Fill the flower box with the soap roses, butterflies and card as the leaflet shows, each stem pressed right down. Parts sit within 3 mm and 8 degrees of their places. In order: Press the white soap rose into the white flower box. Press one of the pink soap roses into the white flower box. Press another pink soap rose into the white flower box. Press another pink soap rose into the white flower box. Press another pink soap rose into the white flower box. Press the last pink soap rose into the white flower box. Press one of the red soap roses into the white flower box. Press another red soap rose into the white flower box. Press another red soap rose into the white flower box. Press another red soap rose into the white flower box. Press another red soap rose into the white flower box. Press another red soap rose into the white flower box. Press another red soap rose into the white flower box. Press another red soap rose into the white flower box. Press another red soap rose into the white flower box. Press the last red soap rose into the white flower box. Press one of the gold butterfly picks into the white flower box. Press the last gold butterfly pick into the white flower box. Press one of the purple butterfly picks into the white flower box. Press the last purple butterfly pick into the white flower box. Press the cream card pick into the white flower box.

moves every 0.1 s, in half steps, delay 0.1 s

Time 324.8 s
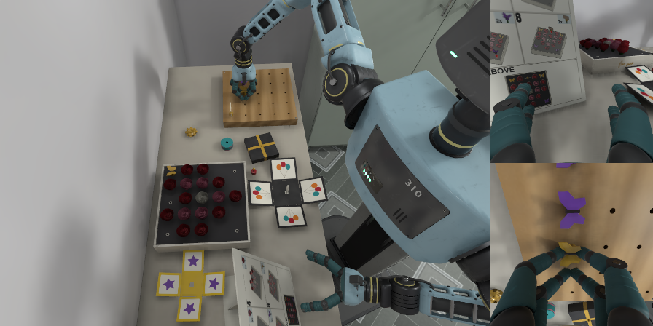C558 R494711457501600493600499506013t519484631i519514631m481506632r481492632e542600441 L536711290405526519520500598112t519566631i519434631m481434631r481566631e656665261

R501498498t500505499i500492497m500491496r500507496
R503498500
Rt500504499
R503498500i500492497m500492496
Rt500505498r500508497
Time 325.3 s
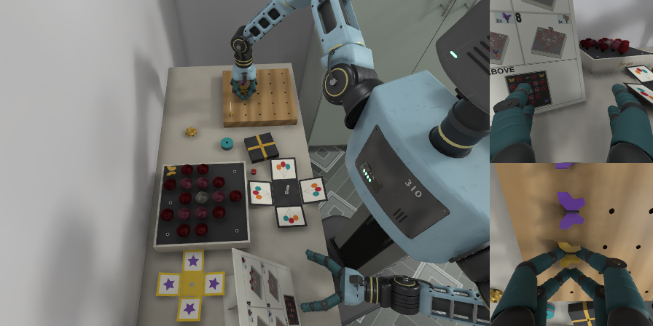C558 R495711457501600493600499506011t519485631i519513631m481504631r481492631e543600441 L536711290405526519520500598112t519566631i519434631m481434631r481566631e656665261

Rm500491496
Ri500491497
Rr500509496
Rm500490496
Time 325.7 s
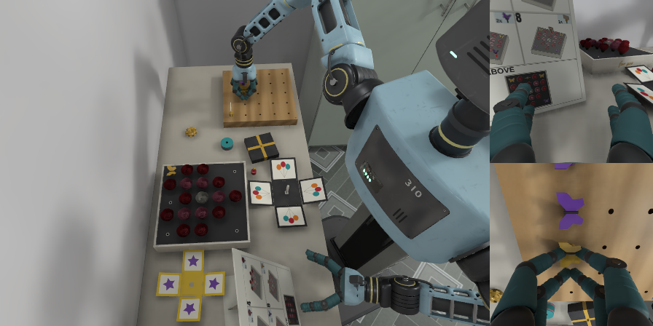C558 R495711457501600493600499506010t519486630i519512631m481504631r481492631e543600441 L536711290405526519520500598112t519566631i519434631m481434631r481566631e656665261

Rt500505498i500490496m500490495
R501494498r500510495
R503486500t500506498m500489495
R502474501499502502500i500489496
R500462500m500489494r500511495
R501452498i500489495
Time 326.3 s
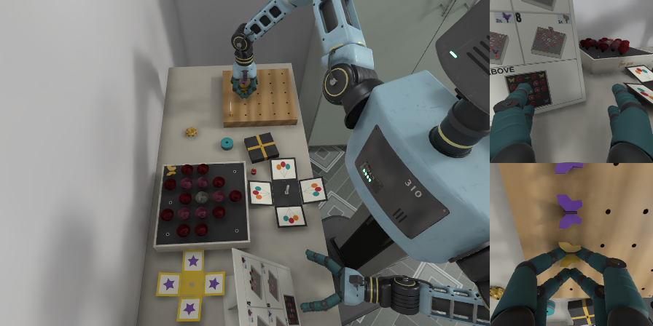C558 R495708458500600493600500505010t519486630i519512631m481504631r481492631e544599441 L536711290405526519520500598112t519566631i519434631m481434631r481566631e656665261

R502448497t500507498m500488494
R502448497i500488494r500512494
R502456497t500509496i500486494m500486492r500514493
R501470498t500510496i500485493m500485491r500516492
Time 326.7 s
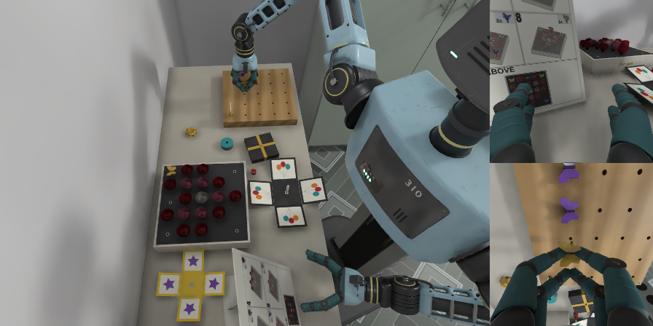C558 R495698458500600493600500505009t519486630i519512630m481504631r481492631e548593439 L536711290405526519520500598112t519566631i519434631m481434631r481566631e656665261

hold
R500494500t500509497m500485492
hold
hold
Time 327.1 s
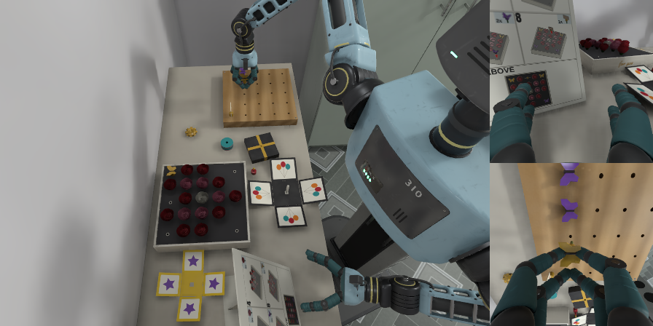C558 R495697458500600493600500505009t519486630i519512630m481503630r481492631e549593439 L536711290405526519520500598112t519566631i519434631m481434631r481566631e656665261

hold
Re516512509
Re529526517
Re540540520
Re541546522
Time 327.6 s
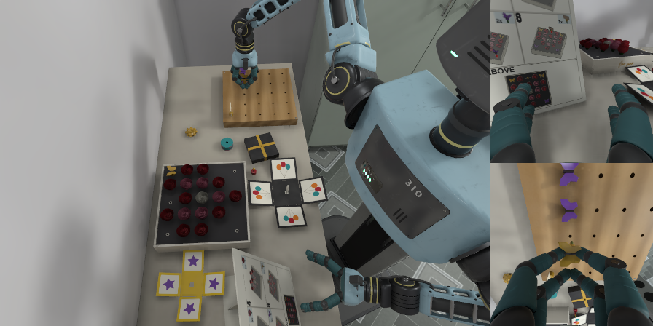C558 R495696458500600493600500505009t519486630i519512630m481503631r481493631e551594440 L536711290405526519520500598112t519566631i519434631m481434631r481566631e655665260

Re543550520
Re539552518
R500496497e535550514
R498488496
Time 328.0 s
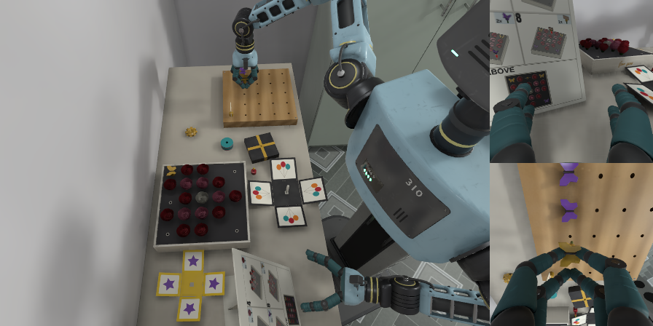C558 R495697458500600492600500505009t519486630i519512630m481503631r481493631e560605444 L536711290405526519520500598112t519566631i519434631m481434631r481566631e655665260

R496474495
R494460485
R491452473e512492497
R484452452
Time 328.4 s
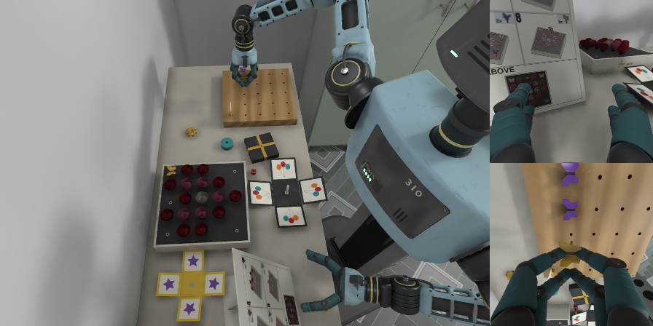C558 R495693457500600493600500505009t519486630i519512630m481503631r481493631e562606444 L536711290405526519520500598112t519566631i519434631m481434631r481566631e656665260

R477460432
R468476407
R461490390
R453498381
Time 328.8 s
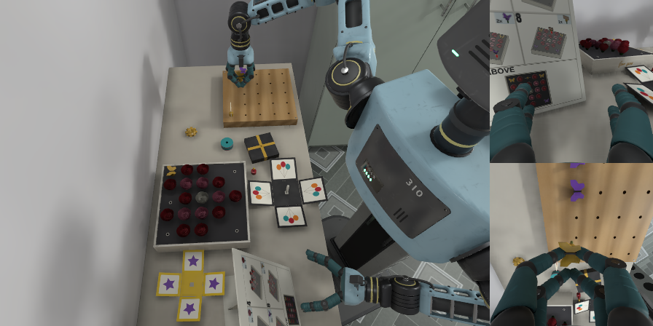C558 R491686446500600493600500505009t519486630i519512630m481503631r481493631e562604444 L536711290405526519520500598112t519566631i519434631m481434631r481566631e655665260

R448500380
R450500381e440526507
R455498380
R457496382
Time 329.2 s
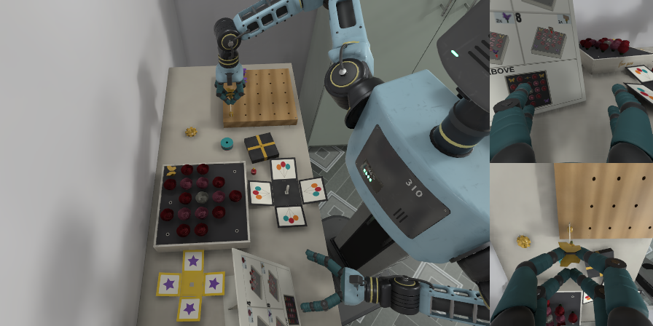C558 R482686423501600493600500505009t519486630i519512630m481503631r481493631e550607445 L536711290405526519520500598112t519566631i519434631m481434631r481566631e656665261

R456496383
R453498381
R452502378
R451502377
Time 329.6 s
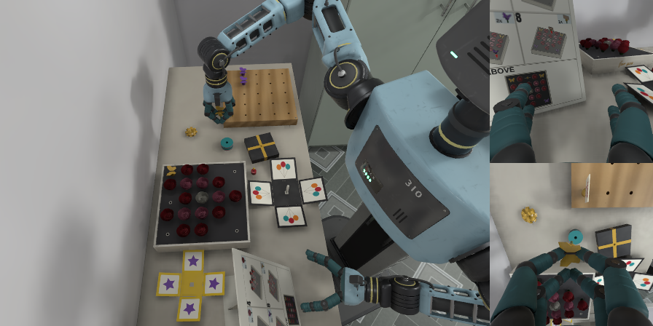C558 R475685405501600493600500505009t519486630i519512630m481503631r481493631e540612444 L536711290405526519520500598112t519566631i519434631m481434631r481566631e656665261

R452504378
R454502379
R455500378
R456498376e407568431
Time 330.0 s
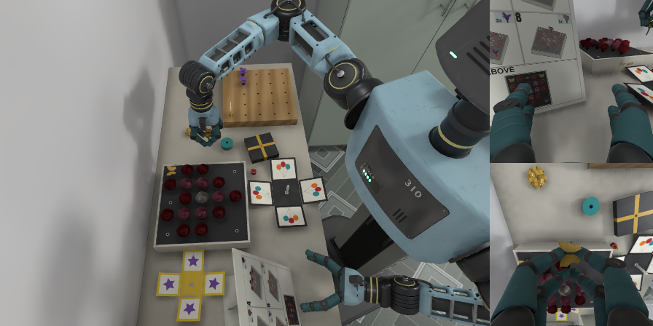C558 R466686384501600493600499505009t519486630i519512630m481503631r481493631e522626439 L536711290405526519520500598112t519566631i519434631m481434631r481566631e656665261

R456496376
R457496379
R455496380
R456496383e430526401
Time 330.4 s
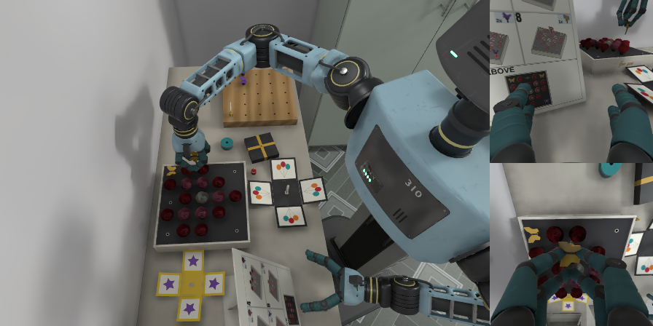C558 R457686360501600493600499505009t519486630i519512630m481503631r481493631e503639421 L536711289405526519520500598112t519566631i519434631m481434631r481566631e655665261

R455496385
R456496386
R456498386
R455502385
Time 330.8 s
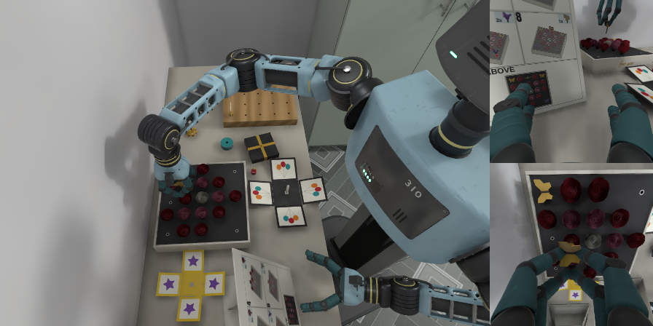C558 R449685340501600493600499505009t519486630i519512630m481503631r481493631e492642402 L536711289405526519520500598112t519566631i519434631m481434631r481566631e655665261

R456508386
R464518399
R471528420
R480538447
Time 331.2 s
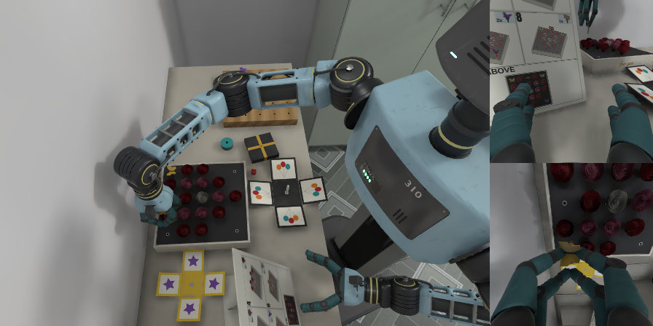C558 R442687321502600493600499505009t519486630i519512630m481503631r481493631e488642382 L536711289405526519520500598112t519566631i519434631m481434631r481566631e656665261

R486544472
R494540491499500502500
R499528502
R501514506
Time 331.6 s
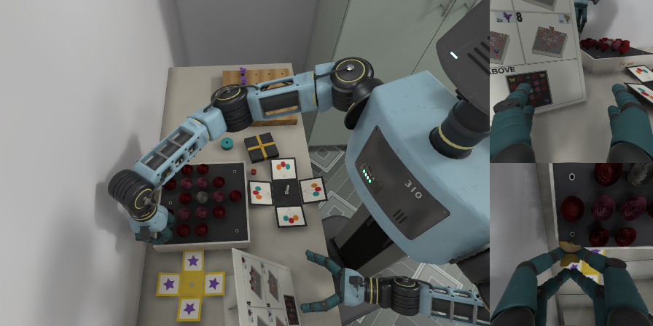C558 R440694315501600493600499505009t519486630i519512630m481503631r481493631e488643377 L536711289405526519520500598112t519566631i519434631m481434631r481566631e656665261

R501506506
hold
hold
hold
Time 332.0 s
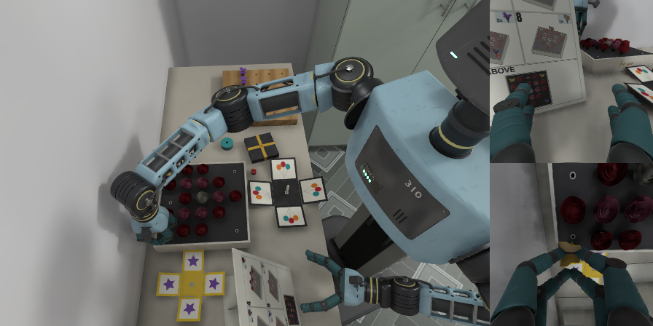C558 R439696316501600493600499505009t519486630i519512630m481503631r481493631e489644378 L536711289405526519520500598112t519566631i519434631m481434631r481566631e656665260

hold
hold
R503498502
R505500504
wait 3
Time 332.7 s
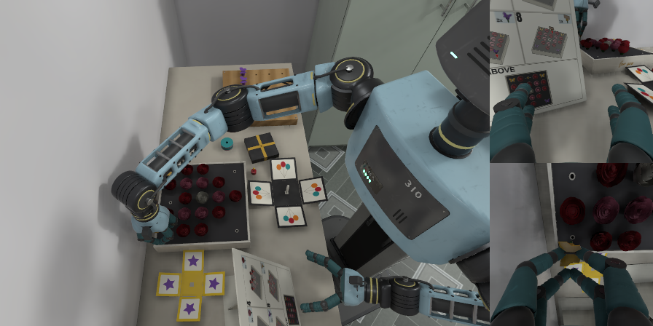C558 R440696316501600493600500505009t519486630i519512630m481503631r481493631e489644379 L536711289405526519520500598112t519566631i519434631m481434631r481566631e656665260

hold
R502502504
R505508506
R505512506
R505512504
hold
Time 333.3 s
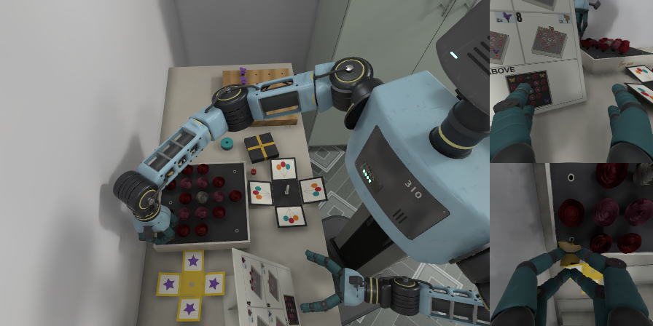C558 R440698317501600493600499505009t519486630i519512630m481503631r481493631e489645380 L536711289405526519520500598112t519566631i519434631m481434631r481566631e656665260

hold
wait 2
R502500501
R502504501
R502506501
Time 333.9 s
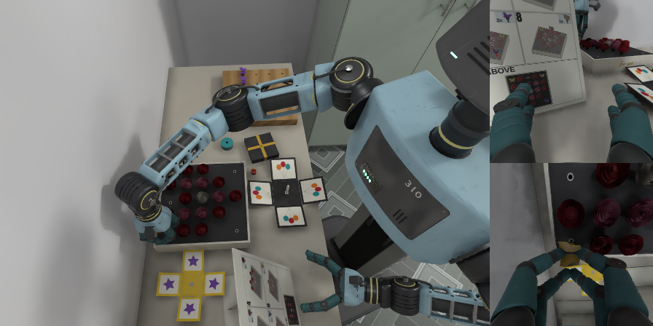C558 R440698317501600493600499505009t519486630i519512630m481503631r481493631e489645380 L536711289405526519520500598112t519566631i519434631m481434631r481566631e656665260

R502508501
R502506501
R503506502
R504506501
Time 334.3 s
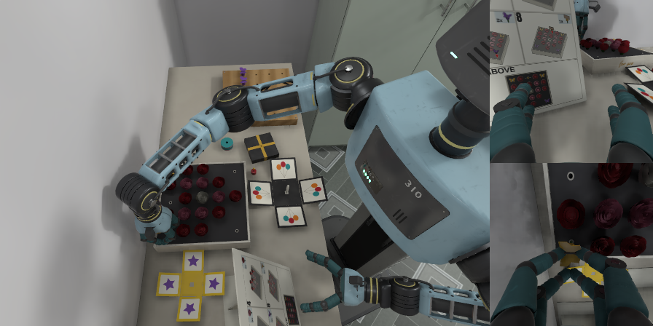C558 R440700317501600493600499505009t519486630i519512630m481503631r481493631e489646380 L536711289405526519520500598112t519566631i519434631m481434631r481566631e656665260

R504508501t500509496i500486494
R504508501
R504506501
R504506501
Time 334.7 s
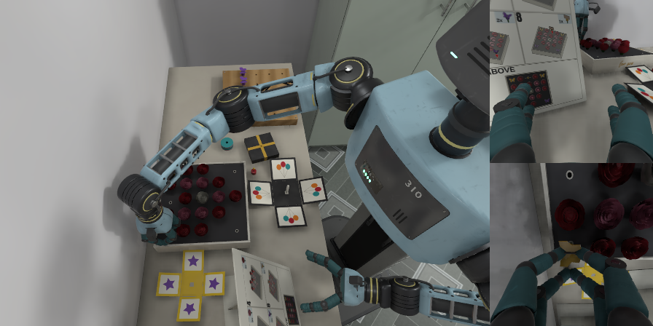C558 R441701317501600493600499505009t519487630i519512630m481503631r481493631e489646380 L536711289405526519520500598112t519566631i519434631m481434631r481566631e656665260

R504506501
hold
R503502502
hold
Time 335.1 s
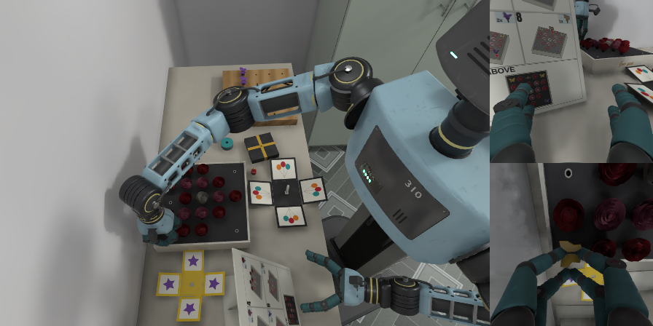C558 R441702317501600493600500505009t519487630i519512631m481503631r481493631e489647380 L536711289405526519520500598112t519566631i519434631m481434631r481566631e656665260

hold
hold
R503502500
R501504498
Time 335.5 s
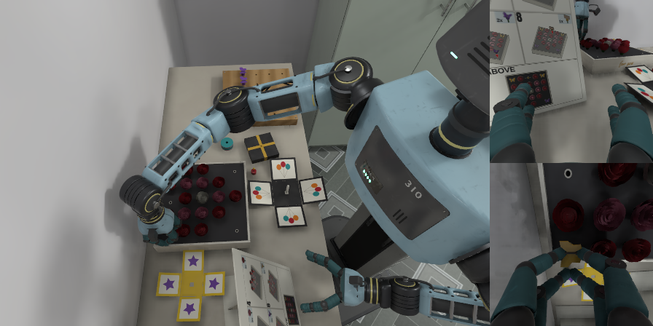C558 R441702317501600493600500505009t518487630i519512631m481503631r481493631e489647380 L536711289405526519520500598112t519566631i519434631m481434631r481566631e656665260

R502506497
R502508497
R501508498
R503508500
